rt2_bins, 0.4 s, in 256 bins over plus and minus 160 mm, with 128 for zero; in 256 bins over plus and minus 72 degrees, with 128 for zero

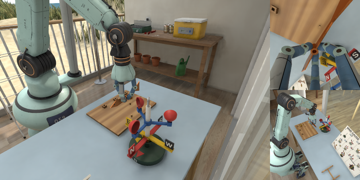R 391 141 897, 0 1 -100, 100 -1 0, 12, tips 0 -15 147, 11 6 147, -13 8 146. Base. Camera 758 -238 1240, -55 66 -51, 78 63 -2

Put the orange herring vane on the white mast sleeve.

0 171 82 184 128 128 128 255 128 128 128 128 128 128 129 128 128 128 128 128
